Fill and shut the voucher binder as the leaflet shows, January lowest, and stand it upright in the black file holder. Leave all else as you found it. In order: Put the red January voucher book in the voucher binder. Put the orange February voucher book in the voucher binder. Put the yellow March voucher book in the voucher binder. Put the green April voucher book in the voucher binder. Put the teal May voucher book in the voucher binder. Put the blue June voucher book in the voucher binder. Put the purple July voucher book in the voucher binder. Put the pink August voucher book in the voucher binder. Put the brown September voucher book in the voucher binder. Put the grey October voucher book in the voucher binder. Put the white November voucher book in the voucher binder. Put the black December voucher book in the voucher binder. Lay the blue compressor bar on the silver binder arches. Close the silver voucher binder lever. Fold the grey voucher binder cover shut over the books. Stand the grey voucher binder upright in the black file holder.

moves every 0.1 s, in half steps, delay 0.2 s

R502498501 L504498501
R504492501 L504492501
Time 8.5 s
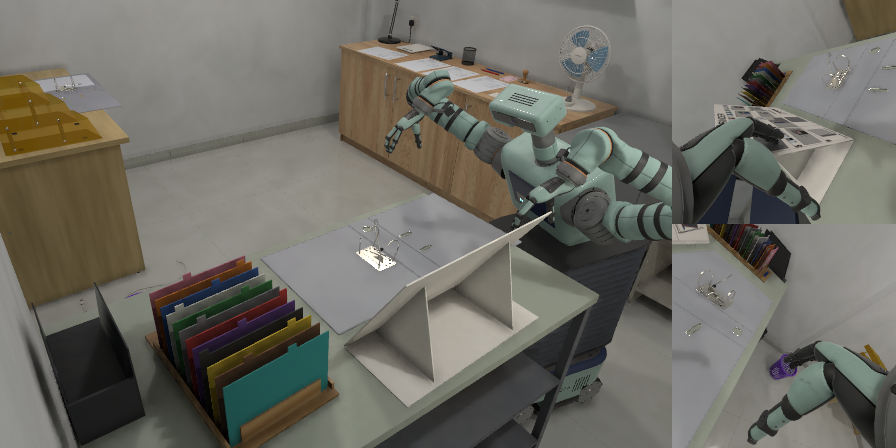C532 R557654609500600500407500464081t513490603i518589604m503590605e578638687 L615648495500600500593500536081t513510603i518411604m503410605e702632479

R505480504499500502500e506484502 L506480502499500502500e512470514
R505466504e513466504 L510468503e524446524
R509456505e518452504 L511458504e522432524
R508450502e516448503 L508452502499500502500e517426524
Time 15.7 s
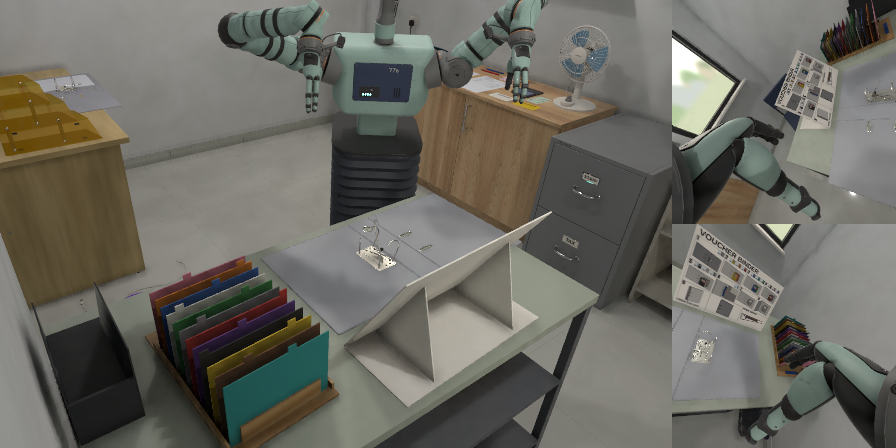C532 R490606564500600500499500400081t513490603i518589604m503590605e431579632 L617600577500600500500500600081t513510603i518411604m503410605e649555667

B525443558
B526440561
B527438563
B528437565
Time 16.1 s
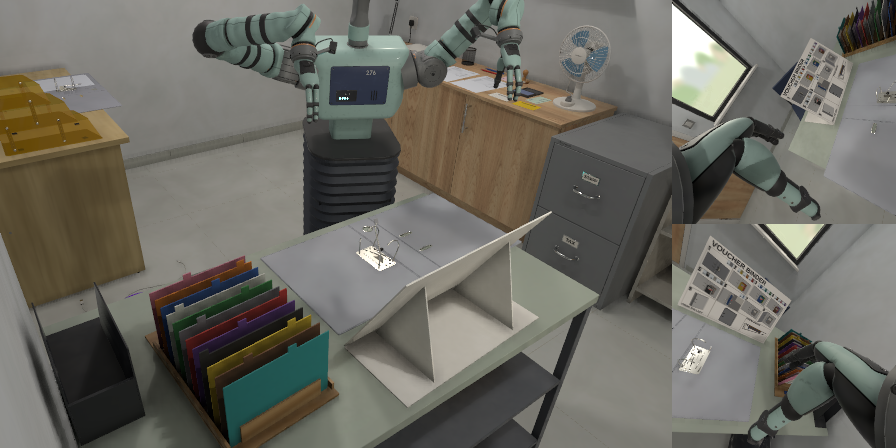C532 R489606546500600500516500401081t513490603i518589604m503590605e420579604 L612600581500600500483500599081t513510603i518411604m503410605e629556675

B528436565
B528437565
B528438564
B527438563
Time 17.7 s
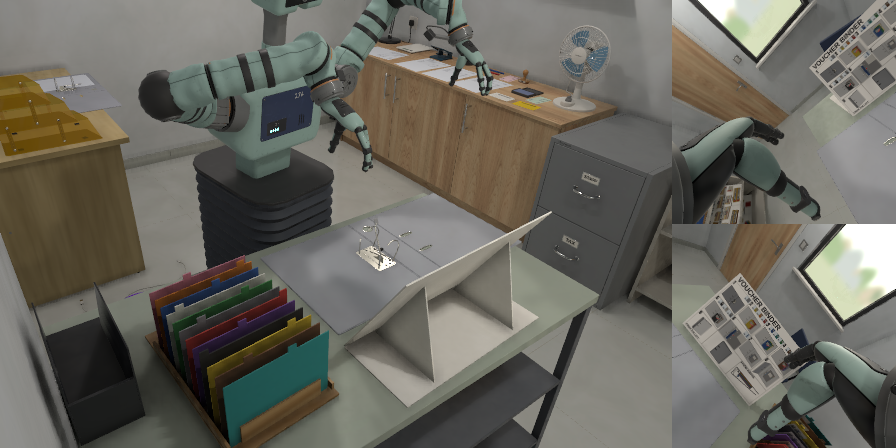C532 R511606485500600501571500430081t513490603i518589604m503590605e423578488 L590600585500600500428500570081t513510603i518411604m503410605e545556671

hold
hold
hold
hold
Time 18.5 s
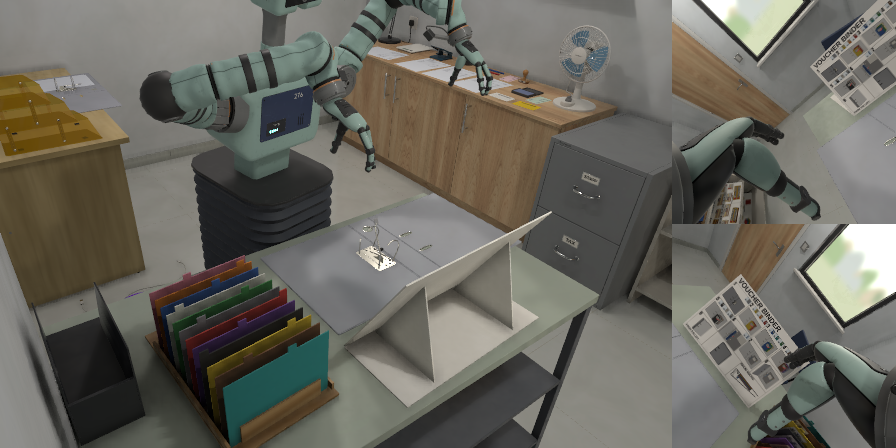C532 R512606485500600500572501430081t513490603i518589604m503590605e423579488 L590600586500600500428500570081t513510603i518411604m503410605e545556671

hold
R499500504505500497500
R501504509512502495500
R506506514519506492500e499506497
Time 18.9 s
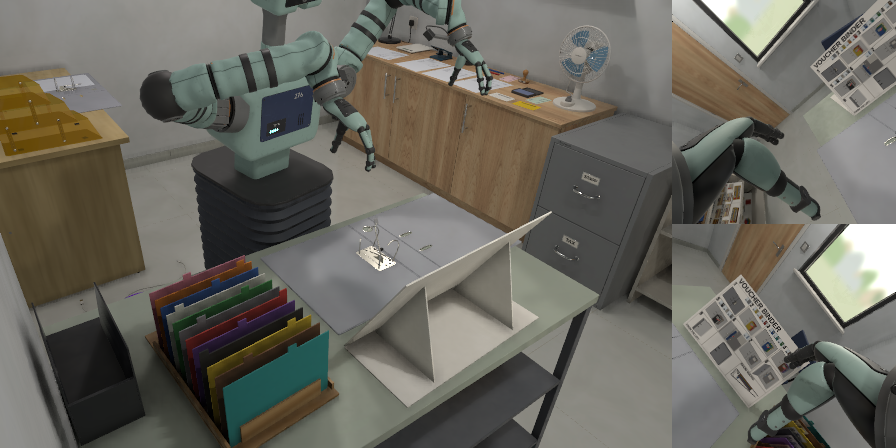C532 R512606486500600502572501430081t513490603i518589604m503590605e423579488 L590600586500600500428500570081t513510603i518411604m503410605e545556671

R508510521530508486500e494506498
R510508528541510484500e490510497
R512504533550514480500e491514495
R516498536559518479500e489516494
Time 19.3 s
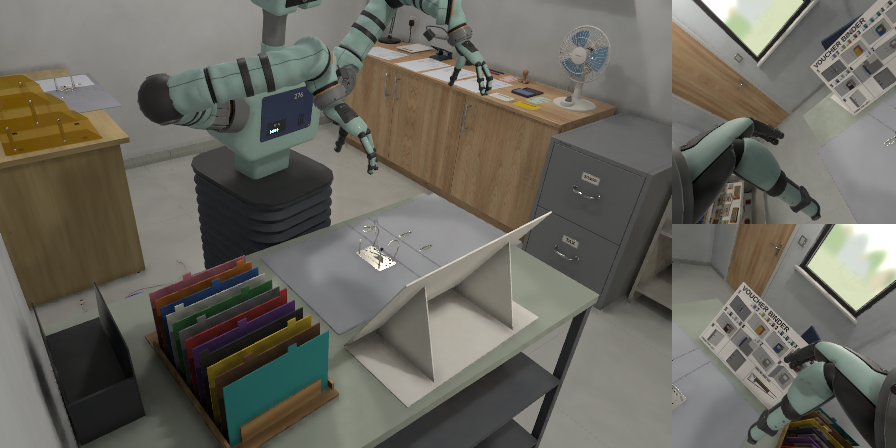C532 R514608490508598519568509428081t513490603i518589604m503590605e422580487 L590600586500600500428500570081t513510603i518411604m503410605e545556671

R517492539569524476500e485516495
R520478536579530475500e485518495
R522464530590536474500e483522495
R524450518601544473500e476520497
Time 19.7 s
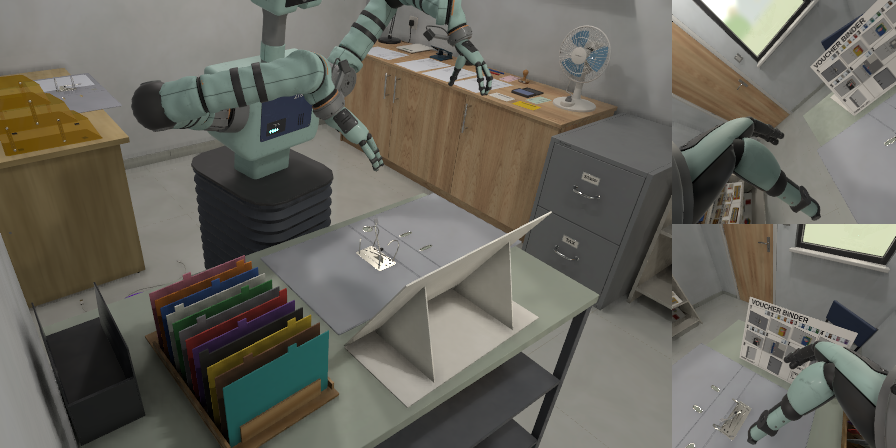C532 R519606500533569564558538428081t513490603i518589604m503590605e418584486 L590600586500600500428500570081t513510603i518411604m503410605e545556671

R522436497610548476500e476522497
R519426473619552477500e476524497
R514424444626556479500e473518500
R505428413634560482500e473520500
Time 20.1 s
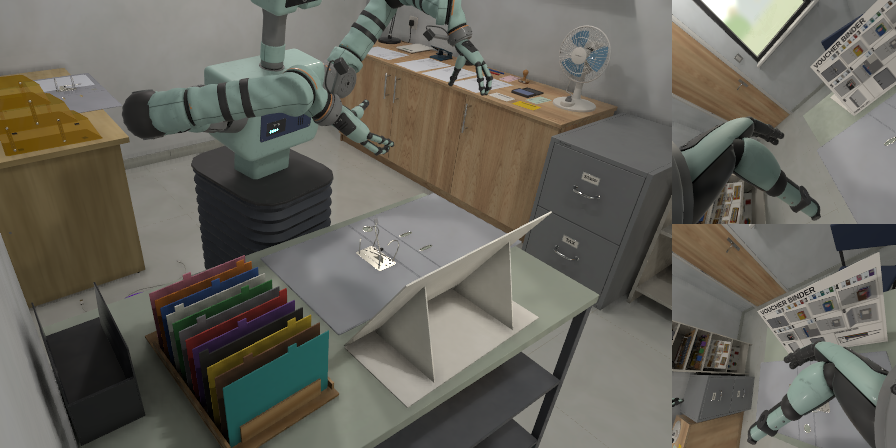C532 R525593501563509577548574453081t513490603i518589604m503590605e414587485 L590600586500600500428500570081t513510603i518411604m503410605e545556671

R493442382640562482500e473524500
R480462359645562481500e472520502
R463490346647560480500e472518504
R446520340645562479500
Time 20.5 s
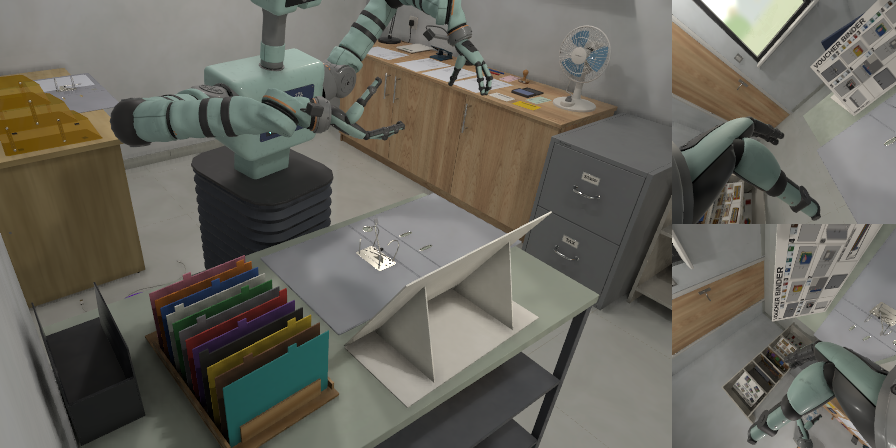C532 R527578477583446513552584519081t513490603i518589604m503590605e408591486 L590600586500600500428500570081t513510603i518411604m503410605e545556671

R430550345643562479500
R419574361640562475500
R409594383636564474500
R403608410630566474500
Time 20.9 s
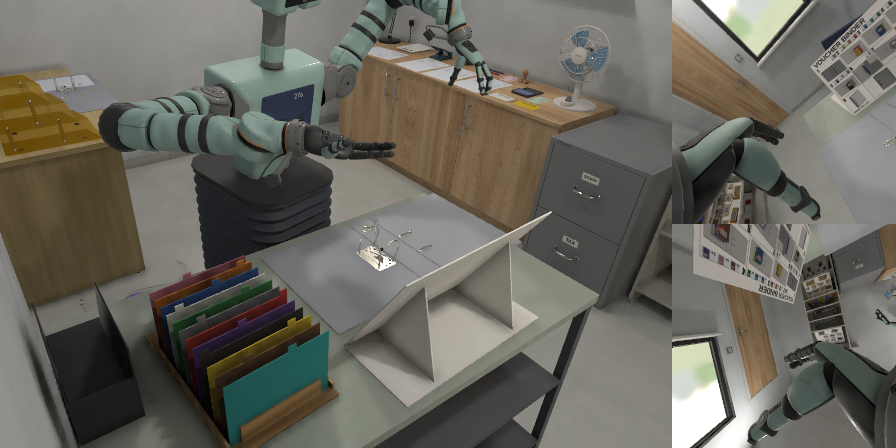C532 R513586440560473424580526554081t513490603i518589604m503590605e401594487 L590600586500600500428500570081t513510603i518411604m503410605e545556671

R402614439619564475500
R408612466610562476500
R414604487601562480500e484510505
R421592504591558483500
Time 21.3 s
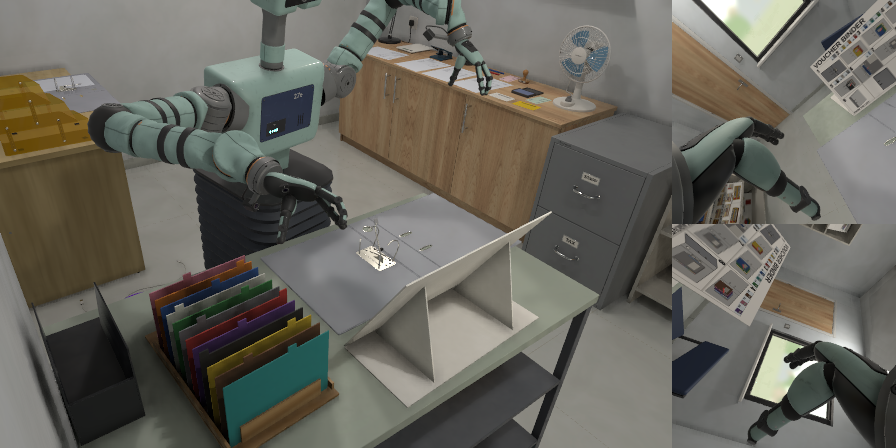C532 R491613421520549415596474507081t513490603i518589604m503590605e395595489 L590600586500600500428500570081t513510603i518411604m503410605e545556671

R429578517580554486500
R441564527569548488500
R450552530559542492500
R461540532550534495500
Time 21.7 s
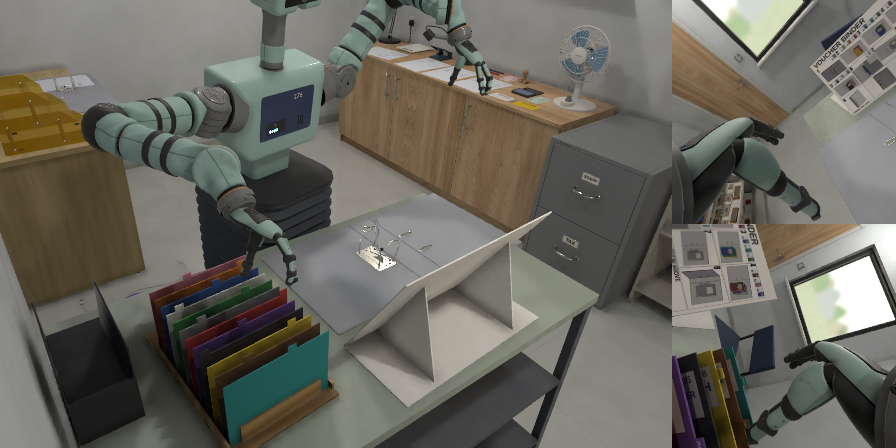C532 R474634424501592460583477449081t513490603i518589604m503590605e391596490 L590600586500600500428500570081t513510603i518411604m503410605e545556671

R470528528539526496500e496506501
R477516520528520498500e496508501
R485510514517514499500
R493502508508506501500
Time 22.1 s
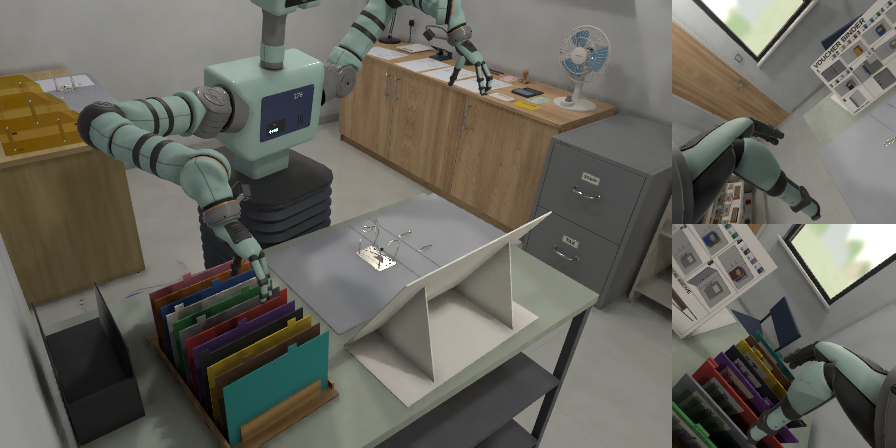C532 R466644431500600494567496425081t513490603i518589604m503590605e389596492 L590600586500600500428500570081t513510603i518411604m503410605e545556671

hold
R499496502500500500500
hold
hold
hold
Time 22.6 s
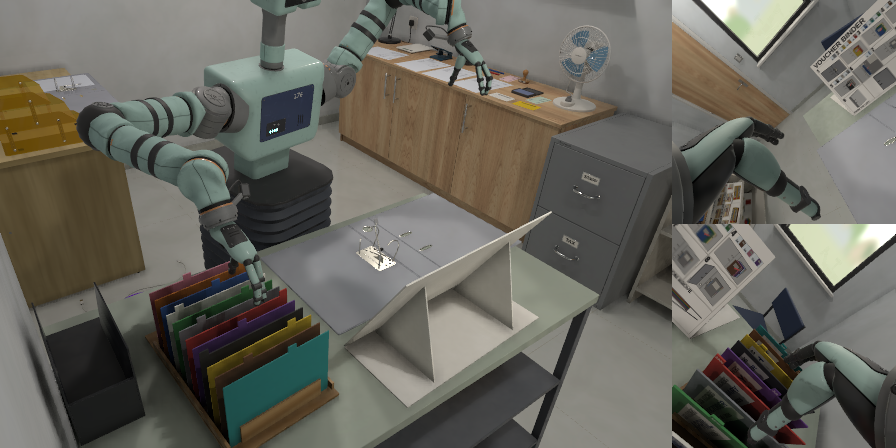C532 R465645432500600500563500422081t513490603i518589604m503590605e389596492 L590600586500600500428500570081t513510603i518411604m503410605e545556671

hold
R499494504
R499492504
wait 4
L503496505498500499500
L511492512492502498500
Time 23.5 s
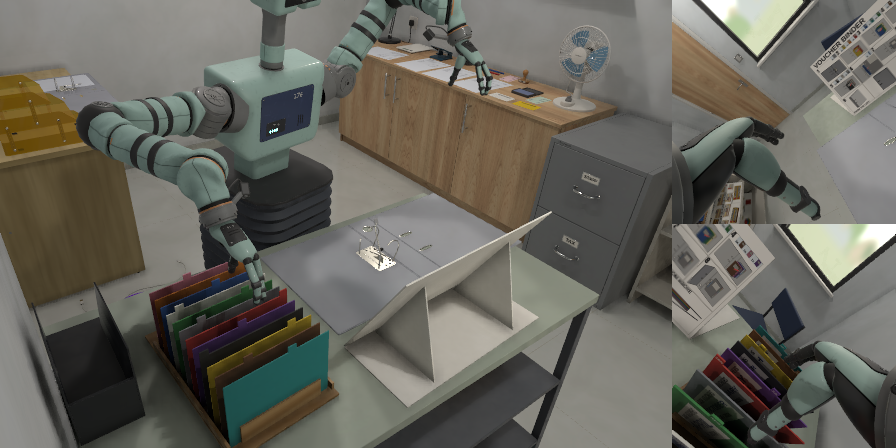C532 R464644432500600500563500422081t513490603i518589604m503590605e388596492 L590600586500600500428500570081t513510603i518411604m503410605e545556671

L519490519487506496500
R501496504 L526490525483508493500
L530492524478510491500
L532498519474514490500
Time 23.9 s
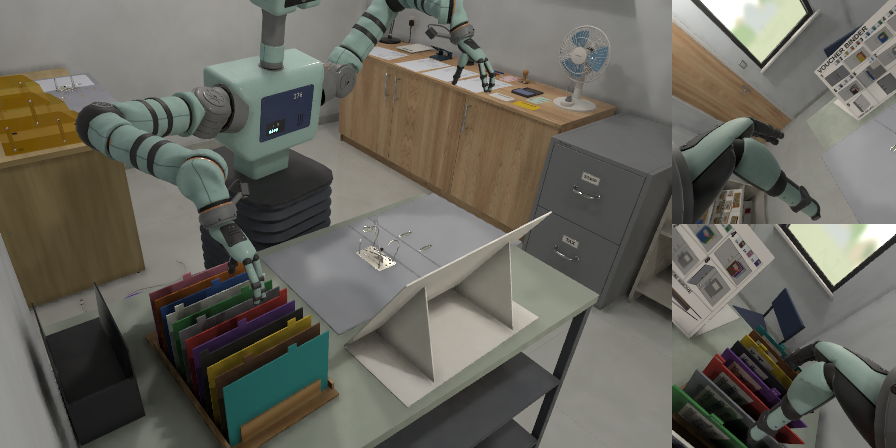C532 R464644432500600500563500422081t513490603i518589604m503590605e388596492 L593599588503600493430507571081t513510603i518411604m503410605e547559675

L530504510471518486500
L525508495467520485500
L514510475465524485500e554620515
L501512452464528482500e559628487
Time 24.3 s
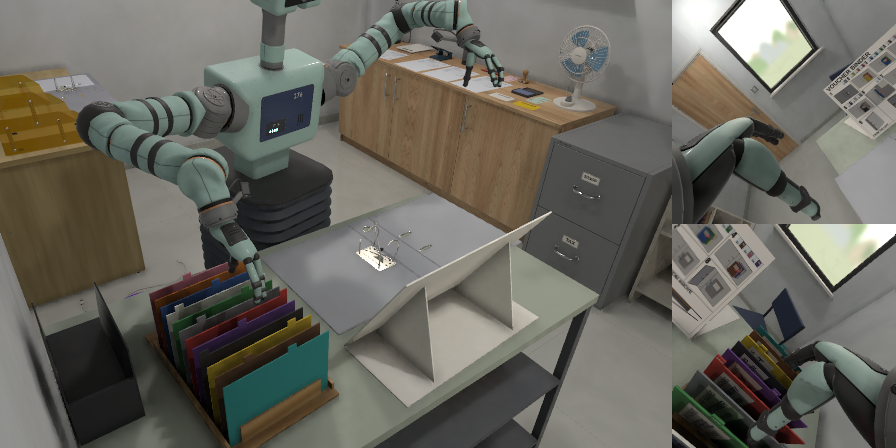C532 R465644432500600500563500422081t513490603i518589604m503590605e388596492 L600599590509595472441528576081t513510603i518411604m503410605e556577686

L489524429464526487500e560634463
L481574408470520509500e556638436
L471652394485508541500e543630425
L451704396501500563500e524614424
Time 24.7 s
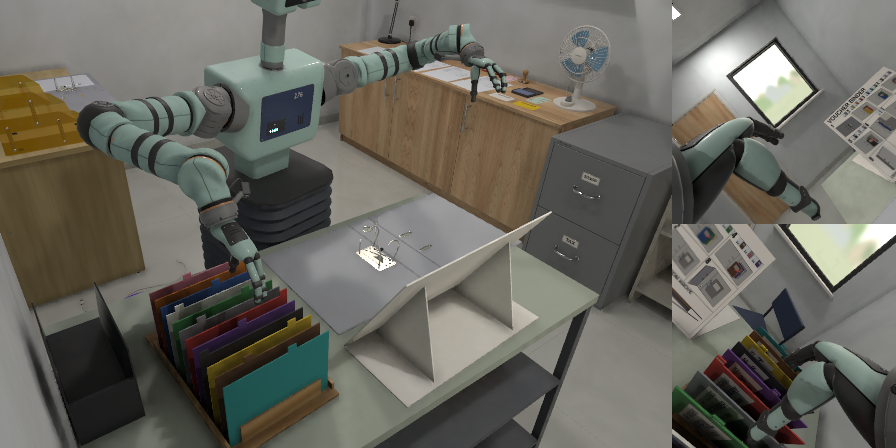C532 R465644433500600500563500422081t513490603i518589604m503590605e389596492 L601605576509584446459553574081t513510603i518411604m503410605e568605685

L422710408510500566500e510598430
L397692423513502559500e502584434
L383664438513504550500e497572438
L382634454514506542500e492558445
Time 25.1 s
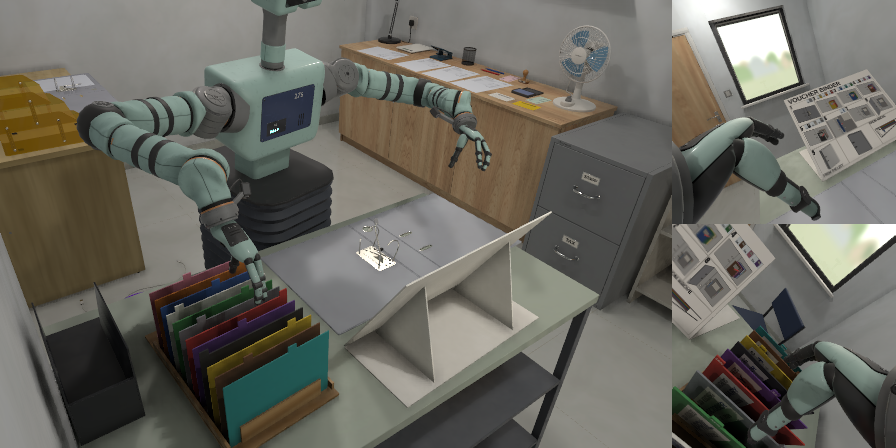C532 R465644432500600500563500422081t513490603i518589604m503590605e388596492 L583652551467579448441526576081t513510603i518411604m503410605e575635665

L393604468514506534500e492546453
L416574480511504525500e493534464
L444546491508504515500e495520475
L471522499e498508487
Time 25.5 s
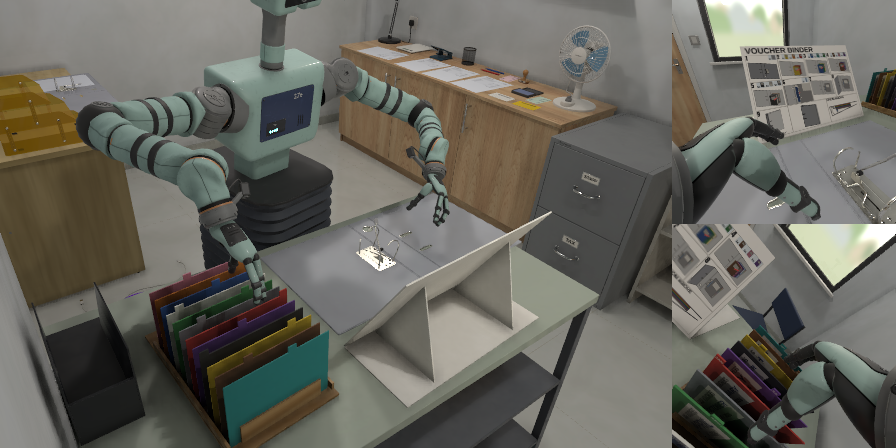C532 R464644432500600500563500422081t513490603i518589604m503590605e388596492 L561675543447572456440505580081t513510603i518411604m503410605e573644656

hold
hold
hold
hold
hold
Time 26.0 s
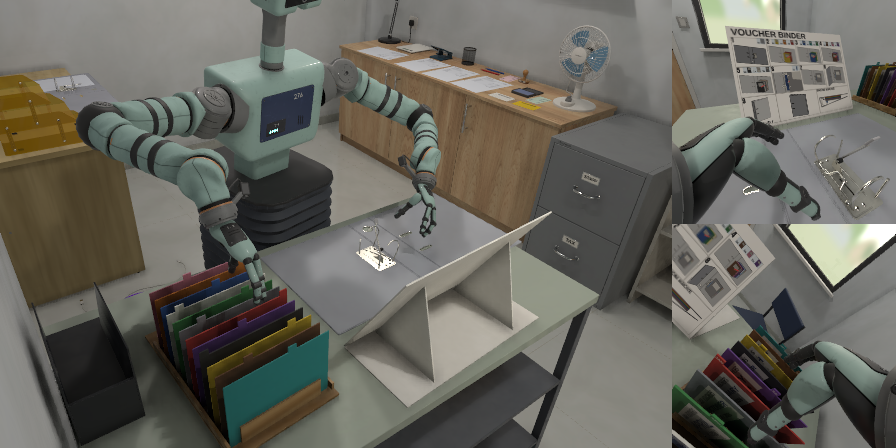C532 R465644432500600500563500422081t513490603i518589604m503590605e388596492 L555679542443571458441500581081t513510603i518411604m503410605e572647653

L499496504
L499494504
hold
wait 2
R499500502t500505501i500495501m500495500 L497500501t500495501i500505501m500505500
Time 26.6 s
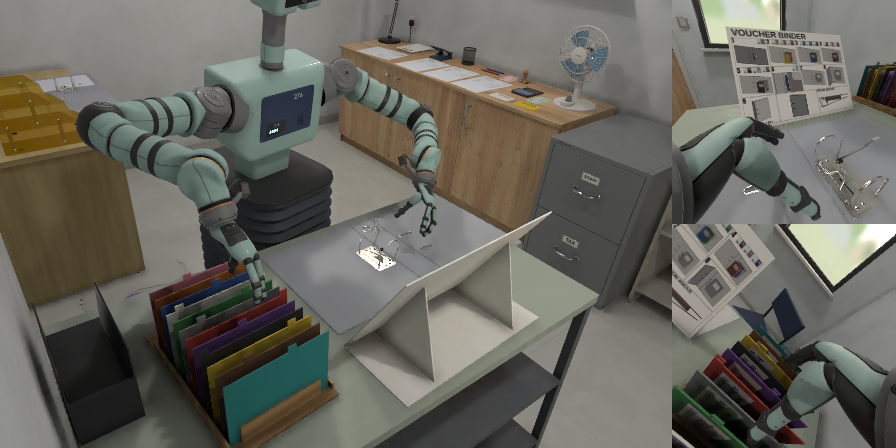C532 R465644432500600500563500422081t513490603i518589604m503590605e388596492 L555679542443571458441500581081t513510603i518411604m503410605e573647654

R499502502t500510501i500490501m500489500 L497504501t500490501i500510501m500511500
R499504504t500511501i500488501m500488500 L496506501t500489501i500512501m500512500
R499506504t500513500i500488500m500488500 L494508500t500487500i500512500m500512500
R499508502t500512500i500489500m500488500 L494510500t500488500i500511500m500512500
R499510502t500512500i500489500m500488500 L494510498t500489500i500511500m500512500
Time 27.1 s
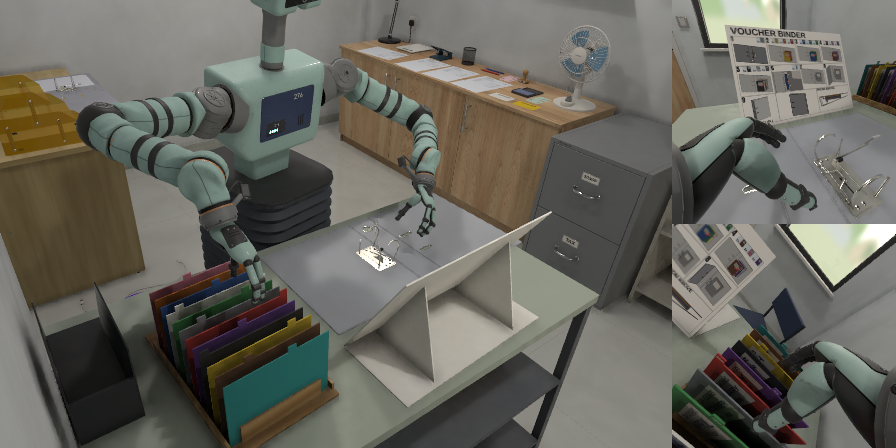C532 R465645432500600500563500422069t513498605i518580606m503581605e388596492 L555680542443571458441500581069t513502605i518420606m503420605e572648653

R499512502t500513500i500489500m500488500 L494510498t500487500i500511500m500512500
R499512504t500512500i500488500m500488500 L494512498t500488500i500512500m500512500
R499512504t500510500i500489500m500488500 L494512498t500490500i500512500m500512500
R499512502t500508500i500494500m500495500 L494510498t500490500i500506500m500508500
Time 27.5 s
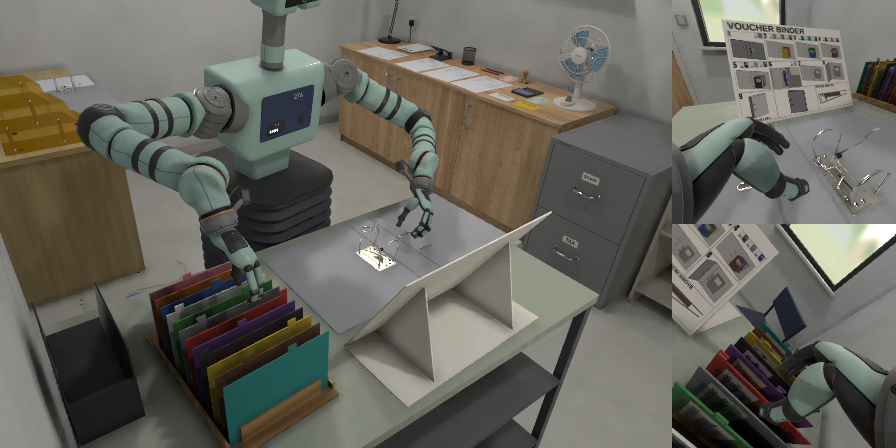C532 R465648432500600500563500422042t513512605i518566606m504567605e388597492 L554683541443571458441500581042t513489605i518434606m504434605e571650653

R499512502t500503500i500496500m500496500 L494510500t500497500i500506500m500505500
R499510502t500499500m500499500 L494512500t500496500m500504500
R499508504t500504499i500494499m500496499 L496510499t500498499i500503499m500502499
R501508504t500502500i500499500m500499500 L496508499t501489497i500508498m500504499
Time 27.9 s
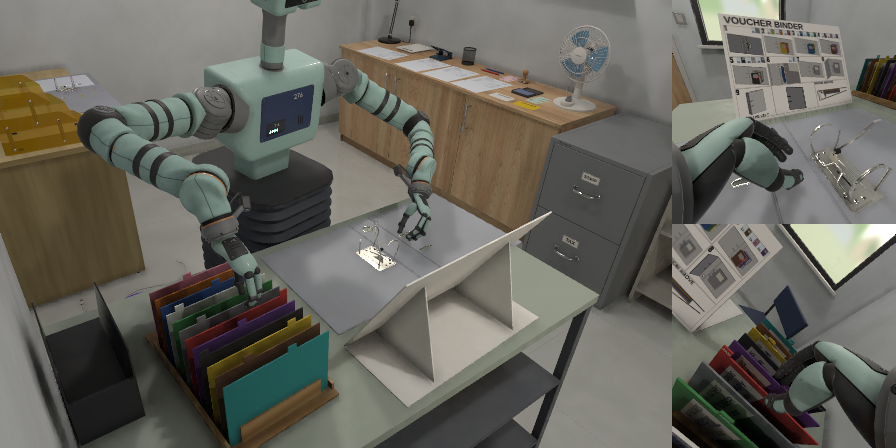C532 R464652432500600500563500422022t513522605i518557606m504557605e389598491 L552686540443571458441500581020t513477605i518444606m504445605e570652652

R501506503t500505499i500497499m500498499 L496508501t500499500i500502500m500501500
R499504502t500501500i500502500m500501500 L496506501499500502500t500493499i500505499m500503500
R499502502t500499500 L496504499t499503502i500497501m500499501
R499502504t500499500 L498502499m500499500
